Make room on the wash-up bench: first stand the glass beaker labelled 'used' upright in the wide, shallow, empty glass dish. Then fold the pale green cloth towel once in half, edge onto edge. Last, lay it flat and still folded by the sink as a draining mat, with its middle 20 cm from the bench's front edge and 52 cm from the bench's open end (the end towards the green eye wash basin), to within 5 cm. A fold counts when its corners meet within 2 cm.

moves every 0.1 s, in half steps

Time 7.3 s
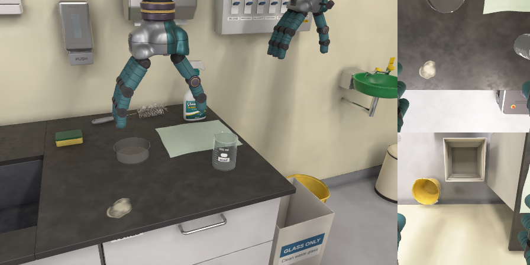C527 R603562565500600500407500463202t500381732i537616735m500616735r463616735e684429502 L475583447500600500593500537202t500620732i537383734m500383734r463383734e554422414

R504496499 L504496499t500499500i500501500m500501500r500501500
L511498504500496500500t500494500i500506500m500506500r500506500
L523504511500492500500t500488500i500512500m500512500r500512500
L540512521500484500500t500489500i500512500m500512500r500512500
L559518533500476502500t500491500i500511500m500511500r500511500
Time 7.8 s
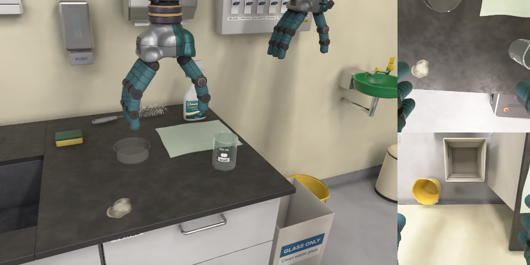C527 R604562565500600500407500463202t500381732i537616735m500616735r463616735e684429502 L481585451501600500589499546183t500608732i537396735m500396735r463396735e555421416

L572522543500472502500t500493500i500511500m500511500r500511500
L579526549500470500500t500494500i500511500m500511500r500511500
L581528547500468500500t500494500i500511500m500511500r500511500
L578528545500468500500t500493500i500511500m500511500r500511500
L571526541500468500500t500492499i500504500m500504500r500504500
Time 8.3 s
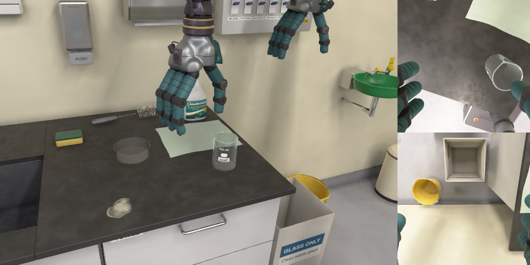C527 R604562565500600500407500463202t500381732i537616735m500616735r463616735e684429502 L501593464500600500571500571156t500598733i537413735m500413735r463413735e563419427

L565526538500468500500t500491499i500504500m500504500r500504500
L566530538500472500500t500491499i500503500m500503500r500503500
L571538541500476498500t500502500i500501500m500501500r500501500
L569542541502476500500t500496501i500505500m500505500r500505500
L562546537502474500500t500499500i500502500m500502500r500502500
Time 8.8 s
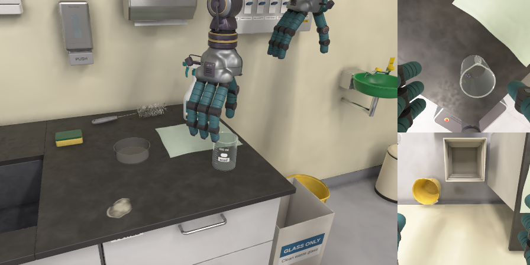C527 R604562565500600500407500463202t500381732i537616735m500616735r463616735e684429502 L518604475500600500549500587146t500591732i537417735m500417735r463417735e570422441

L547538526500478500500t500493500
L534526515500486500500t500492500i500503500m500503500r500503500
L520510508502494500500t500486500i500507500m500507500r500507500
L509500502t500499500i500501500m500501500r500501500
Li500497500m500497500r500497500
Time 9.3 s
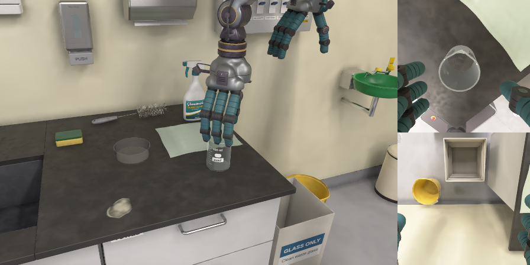C527 R604562565500600500407500463202t500381732i537616735m500616735r463616735e684429502 L524610478500600500540500592132t500581732i537421735m500421735r463421735e572426448

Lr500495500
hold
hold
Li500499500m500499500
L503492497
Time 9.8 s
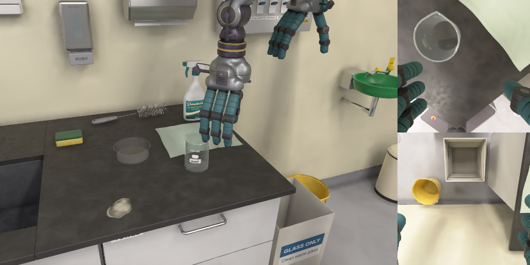C527 R604562565500600500407500463202t500381732i537616735m500616735r463616735e684429502 L524610478500600500540500592139t500585732i537418735m500418735r463418735e572426448

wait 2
L504496499
hold
L501496498
L489496496
L472498494
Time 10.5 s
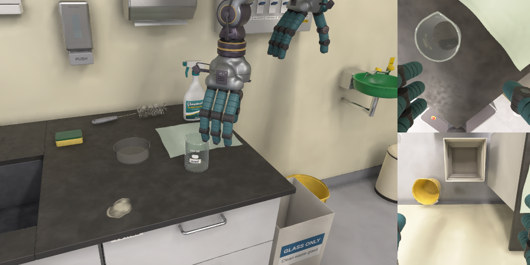C527 R604562565500600500407500463202t500381732i537616735m500616735r463616735e684429502 L524609478500600500540500592139t500585732i537418735m500418735r463418735e572425447

L446498490
L425500487
L415502487
L419510486
L446530490
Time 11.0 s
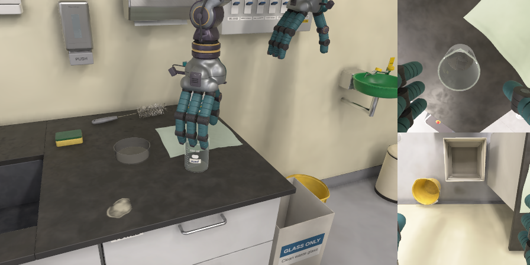C527 R603562565500600500407500463202t500381732i537616735m500616735r463616735e684429502 L504611475501600499540500592139t500585732i537418735m500418735r463418735e562433446

L478550495503498503500
L500562498
L504560501
L504550501
L504536499
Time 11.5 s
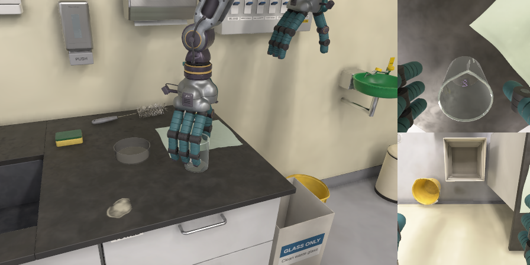C527 R604562565500600500407500463202t500381732i537616735m500616735r463616735e684429502 L500626475501600499539500592139t500585732i537417735m500417735r463417735e555445449

L506516499
hold
hold
hold
hold
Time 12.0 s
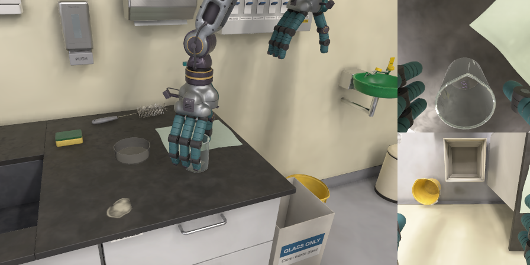C527 R604562565500600500407500463202t500381732i537616735m500616735r463616735e684429502 L501629475500600500539500592139t500585732i537417735m500417735r463417735e554446450

hold
Lt500495500i500505500m500505500r500505500
Lt500489500i500510500m500510500r500510500
Lt500488500i500512500m500512500r500512500
Li500512500m500512500r500512500
Lt500495500i500512500m500512500r500512500
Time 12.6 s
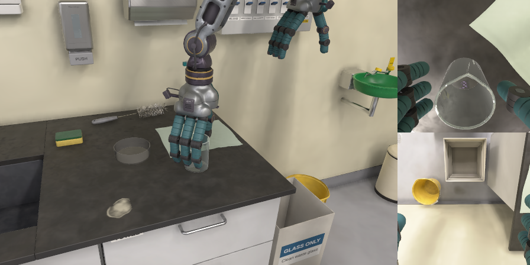C527 R604562565500600500407500463202t500381732i537616735m500616735r463616735e684429502 L501629475500600500539500592114t500574732i537431735m500431735r463431735e554446450

Lt500496500i500512500m500512500r500512500
Lt500494500i500512500m500512500r500512500
Lt500491500i500512500m500512500r500512500
Lt500489500i500512500m500512500r500512500
Lt500488500i500512500m500512500r500512500
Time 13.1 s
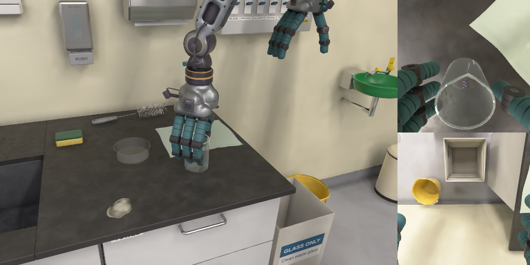C527 R604562565500600500407500463202t500381732i537616735m500616735r463616735e684429502 L501629475500600500539500592086t500563732i537450735m500450735r463449735e554446450

Lt500488500i500512500m500512500r500512500
Lt500488500i500512500m500500499r500512500
L502496500t500500499i500512500m500497500r500512500
Li500512500r500512500
Lt500497499i500500499m500504499r500500499
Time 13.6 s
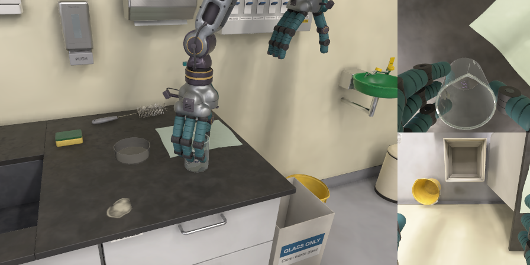C527 R604562565500600500407500463202t500381732i537616735m500616735r463616735e684429502 L501630475500600500539500592078t500557732i537466735m500451735r463466735e554446450

Lt500489499i500499499m500507499r500499499
Lt500482497i500501498m500509498r500501498
Lt500482497i500504499m500510499r500504499
Li500505499m500513498r500506499
Li500506499m500514498
Lr500507498
Lt500485497
hold
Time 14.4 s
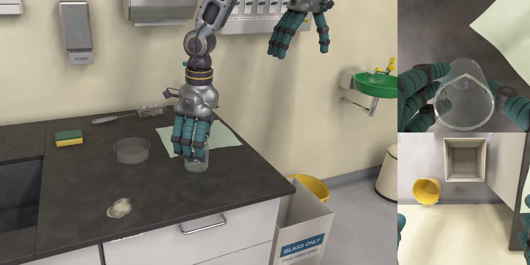C527 R604562565500600500407500463202t500381732i537616735m500616735r463616735e684429502 L501630475500600500539500592072t500552732i537466734m500451735r463465734e554446450

L503488497
L503474497e501492494
L502450500
L500424500
L490410502500498500500
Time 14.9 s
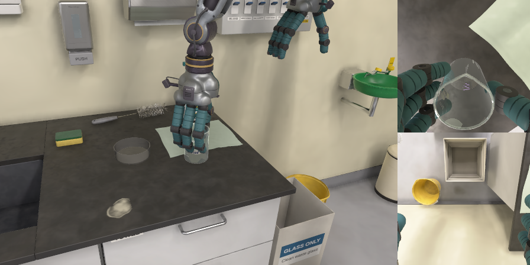C527 R603562565501600500407500463202t500381732i537616735m500616735r463616735e684429502 L500620475499600501539500592072t500552732i537466734m500451735r463465734e557439447

L473416506500492498500
L449436512498484499500
L430462517498474499500
L419480521498468499500
L410490521500466500500
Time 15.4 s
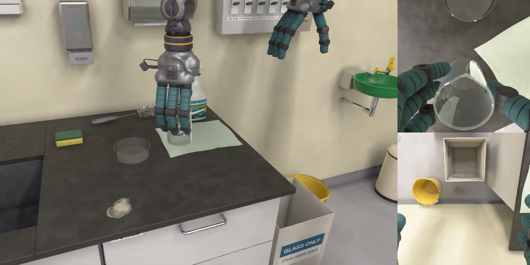C527 R603562565500600500407500463202t500381732i537616735m500616735r463616735e684429502 L483606479501600499518501598072t500552732i537466734m500451735r463465734e557439447

L407490522500466502500
L404490521501466504500
L405490523503466503500
L407494522503466503500
L406494520503466505500
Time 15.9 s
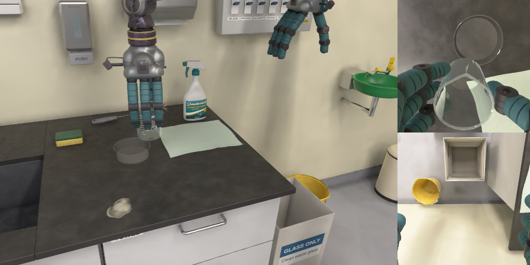C527 R604562565500600500407500463202t500381732i537616735m500616735r463616735e684429502 L457605485503600499485502599072t500552732i537466734m500451735r463465734e548459452

L406494520503466505500
L416502518503470505500
L436520515503476505500
L459534510503486505500
L482534504
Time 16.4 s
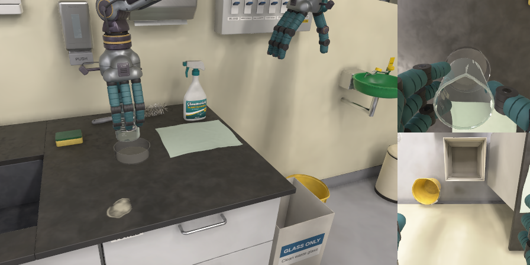C527 R603562565500600500407500463202t500381732i537616735m500616735r463616735e684429502 L439610489503600498463503593072t500552732i537466734m500451735r463465734e537485450

L496524501
hold
L504494499503500505500
hold
hold
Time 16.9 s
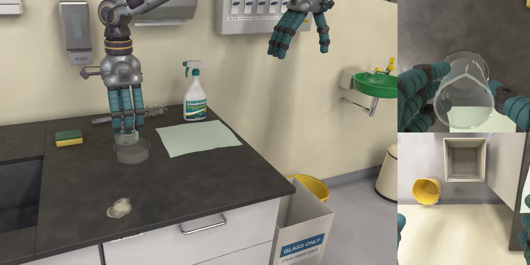C527 R604562565500600500407500463202t500381732i537616735m500616735r463616735e684429502 L439613489500600500464500593072t500552732i537466734m500451735r463465734e537485451

hold
L515498501
L526504506
L529518508
L520532506
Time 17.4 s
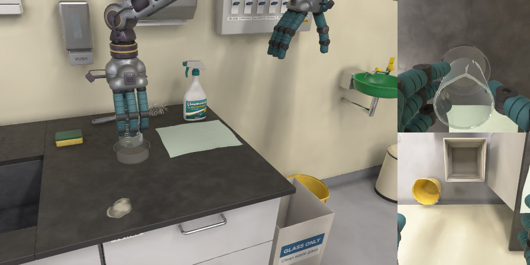C527 R604562565500600500407500463202t500381732i537616735m500616735r463616735e684429502 L443617491500600500464500593072t500552732i537466734m500451735r463465734e539482453

L510544500
L504546499
L504536499
L506522499
L506508499
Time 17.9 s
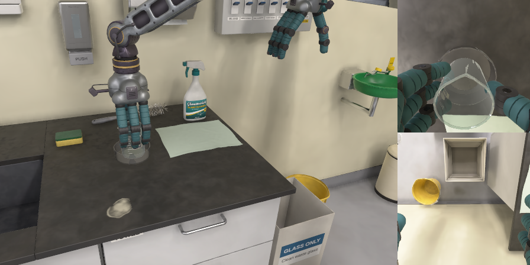C527 R603562565500600500407500463202t500381732i537616735m500616735r463616735e684429502 L443628491500600500464500593072t500552732i537466734m500451735r463465734e538490453

hold
hold
hold
hold
L501498498
L501502498
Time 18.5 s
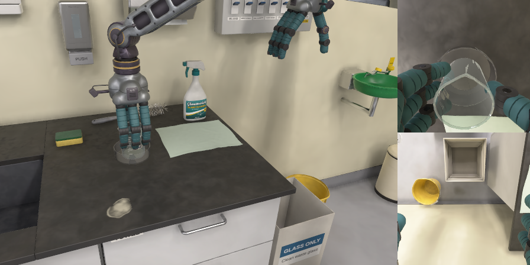C527 R604562565500600500407500463202t500381732i537616735m500616735r463616735e684429502 L443628491500600500464500593072t500552732i537466734m500451735r463465734e538491453

L503504497
L504502499
L503494497
hold
hold
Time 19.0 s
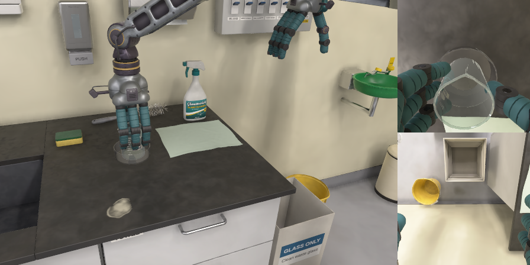C527 R603562565500600500407500463202t500381732i537616735m500616735r463616735e684429502 L443629491500600500464500593072t500552732i537466734m500451735r463465734e537491453

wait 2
L504494499
L504496499t500491498i500503499m500509498r500503499
Lt500498500i500501500m500502500r500501500
Lt500501500i500499500m500499500r500499500
Lt500501500i500498500m500498500r500498500
Lt500501500i500497500m500498500r500498500
Lt500502500i500497500m500497500r500497500
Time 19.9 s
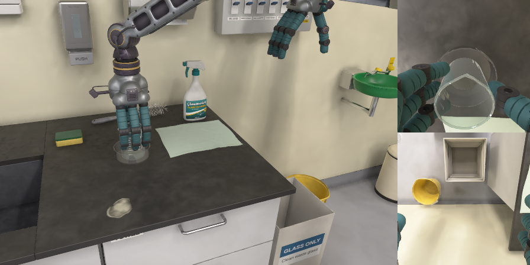C527 R604562565500600500407500463202t500381732i537616735m500616735r463616735e684429502 L443629491500600500464500593077t500554732i537464734m500449735r463463734e537491453

Lt500507500i500489500m500493500r500489500
Lt500515500i500479501m500489500r500479501
Lt500517500i500475500m500485500r500476500
Lt500511500m500491500r500482500
Lt500503500m500497500
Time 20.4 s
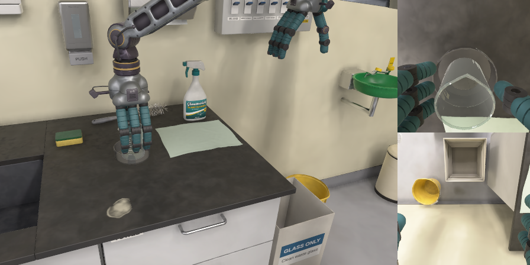C527 R604562565500600500407500463202t500381732i537616735m500616735r463616735e684429502 L443629491500600500464500593104t500569732i537441735m500436735r463441735e537491453

Lt500498500
Lt500497500
hold
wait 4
L506494499
hold
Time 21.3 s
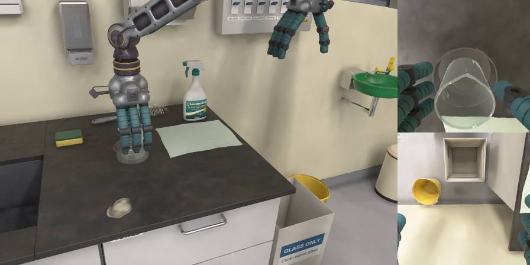C527 R604562565500600500407500463202t500381732i537616735m500616735r463616735e684429502 L444629491500600500464500593105t500568732i537436734m500435735r463436734e537491453

hold
L503494497
hold
R501498498500502500500t500504500i500496500m500496500r500496500 L503490497
R499500494500508500500t500510500i500490500m500490500r500490500 L503478497
R492504492500516500500t500511500i500489500m500489500r500489500 L501462498
R487508489500524500500t500510499i500489499m500489499r500489499 L501444498
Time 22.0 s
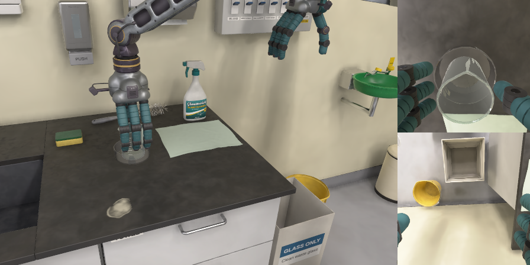C527 R602563565501600500405500469188t500390732i537607735m500607735r463607735e683429501 L443625491499600500464500593105t500568732i537436734m500435735r463436734e538488453

R482512486500530500500t500507499i500489499m500489499r500489499 L504430499
R478512485500534502500t500506500i500489500m500489500r500489500 L504422499
R473516482500534502500t500506500i500488500m500488500r500488500 L511426504
R468528477500534500500t500508500i500487500m500487500r500487500 L528438514
R461534474502534500500t500508500i500488500m500488500r500488500 L544454529
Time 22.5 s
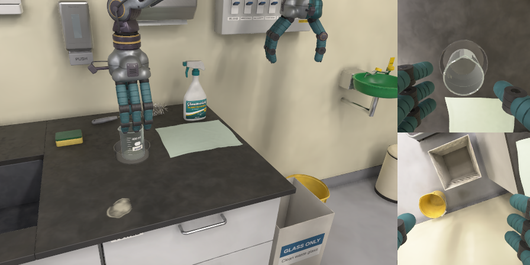C527 R595569560500600499400500501160t500400732i537588734m500588734r463588734e674432499 L446608492499600501464499593105t500568732i537436734m500435735r463436734e542474454

R462536478502534500500t500509500i500488500m500488500r500488500 L553472535
R462534476500534502500t500509499i500487500m500487500r500487500 L560484537
R461538474500534502500t500510499i500488500m500488500r500488500 L567492542
R459542473502534501500t500511500i500488500m500488500r500488500 L575494548
R456546469502534501500t500511500i500488500m500488500r500488500 L578498551
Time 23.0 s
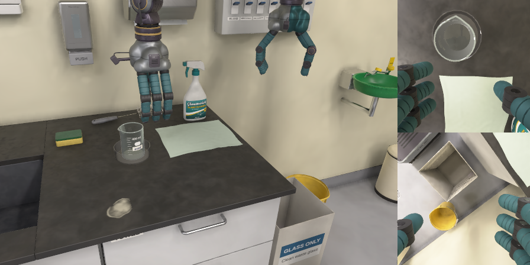C527 R583580554501600499406501535127t500414732i537570734m500570734r463570734e661439495 L461604503499600501463499593105t500568732i537436734m500435735r463436734e553463461

R454546470502534501500t500512500i500488500m500488500r500488500 L580500553
R454544470500534502500t500512500i500488500m500488500r500488500 L580500553
R456544471501534504500t500512500i500488500m500488500r500488500 L580500551497498497500
R457542473503534503500t500511500i500488500m500488500r500488500 L575502548
R461542474503534503500t500512500i500488500m500488500r500488500 L568504544500500498500
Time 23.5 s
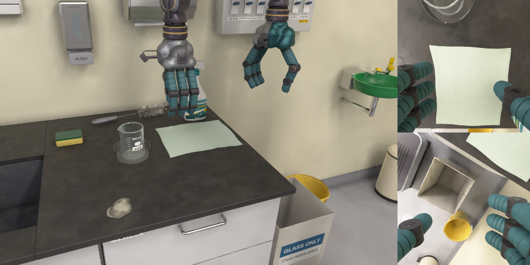C527 R570593547501600499424502565092t500431732i537551734m500551734r463551734e647448491 L482606518500600500462500593105t500568732i537436734m500435735r463436734e565459469

R463540476503534503500t500512500i500495500m500495500r500495500 L560510537
R468542479502532501500t500512500i500495500m500495500r500495500 L555518534
R464548478500530502500t500512500 L558534536
R468556477500526502500t500512500 L551552533
R475560483501522504500t500501500 L534578521
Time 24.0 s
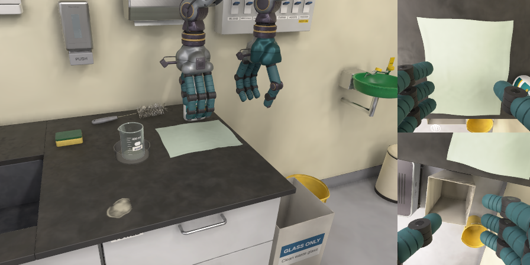C527 R560607541502600499447502585067t500448732i537543734m500543734r463543734e636460486 L496614528500600500462500593105t500568732i537436734m500435735r463436734e572461476

R483556488503520503500t500506498i500496499m500496499r500496499 L516592508
R489550490503518503500t500504500i500500501m500500501r500500501 L508596498
R492540492501516504500i500501500m500501500r500501500 L501580498
R497528495500512502500t500499500i500501500m500501500r500501500 L501556498
R501516496500506502500t500502500i500501500m500501500r500501500 L504530499
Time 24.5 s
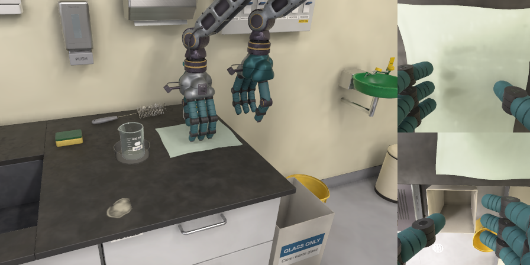C527 R556621539501600499462501592062t500453732i537542734m500542734r463542734e631470485 L498638529501600499463501593105t500568732i537436734m500435735r463436734e569478480

L503510497
hold
hold
hold
hold
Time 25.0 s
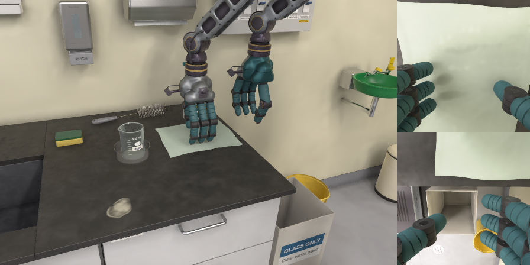C527 R556621539500600500462500593060t500454732i537543735m500543735r463543735e631470485 L498639529500600500463500593105t500568732i537436734m500435735r463436734e569479480

hold
R506494499 L500496500
hold
L501496498
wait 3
L504496499
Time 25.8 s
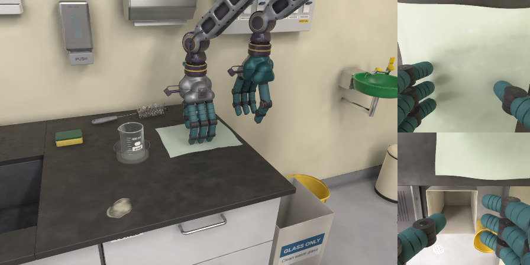C527 R556621539500600500462500593060t500454732i537543735m500543735r463543735e631470485 L498640529500600500463500593105t500568732i537436734m500435735r463436734e568479480

L504500499
L502502500
L501502498
L501500498
L504500499
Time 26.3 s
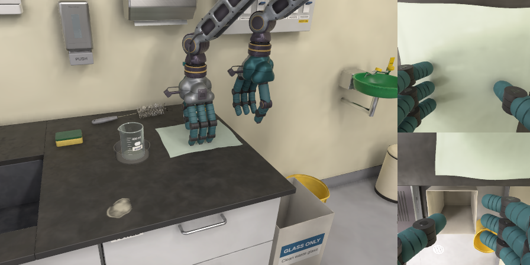C527 R556621539500600500462500593060t500454732i537543735m500543735r463543735e631470485 L498641529500600500463500593104t500568732i537436734m500435735r463436734e568480480

L504502499
hold
hold
L505500495
L511500485
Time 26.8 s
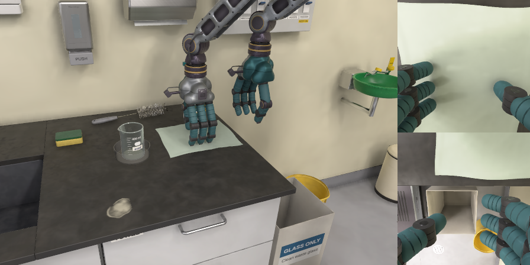C527 R556621539500600500462500593060t500454732i537543735m500543735r463543735e631470485 L498641529500600499463501593103t500568732i537436734m500437735r463436734e568481481

L520500473m500499499
R503494497 L528500461m500498500
L529500456m500497500
L526500461i500498501
L520500473
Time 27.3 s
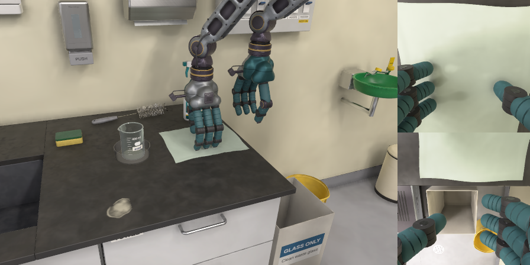C527 R556621538500600500462500593060t500454732i537543735m500543735r463543735e631469485 L504641519500600500463500593104t500568732i537436734m500435734r463436734e569472479

L513500485
Lr500498501
hold
L504500499
Lm500500501
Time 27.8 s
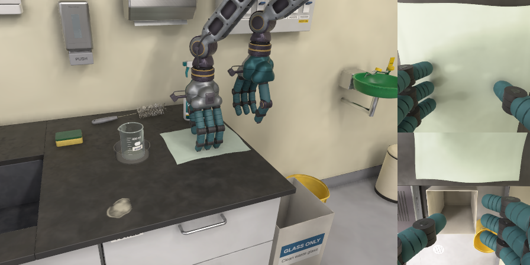C527 R556621538500600500462500593060t500454732i537543735m500543735r463543735e631470485 L504641519500600499463501593105t500568732i537435735m500434734r463435735e570471479

L503496497t500496500i500503500m500504500r500504500
R502496500 L499482496t500490500i500509500m500510500r500510500
R500496498 L492462494t500488500i500512500m500512500r500512500
R495496497 L479438489t500488500i500512500m500512500r500512500
R492498494 L463430482t500488500i500512500m500512500r500512500
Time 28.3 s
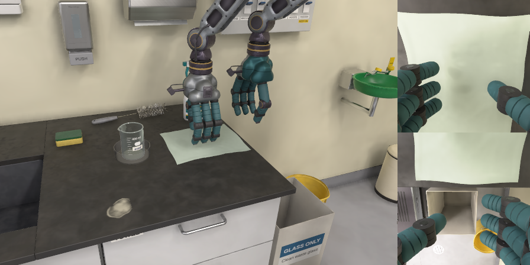C527 R555621538500600500462500593060t500454732i537543735m500543735r463543735e631470485 L501632517500600500463500593080t500556732i537448735m500448735r463448735e570466476

R488498493 L438440473t500488500i500511500m500511500r500511500
R484498492502502500500 L420458465t500495499i500503499m500503499r500503499
R482498492 L416468464t500499500i500501500m500501500r500501500
R484498493 L427474468t500499500i500501500m500501500r500501500
R491496496 L449478477t500492499i500505500m500505500r500505500
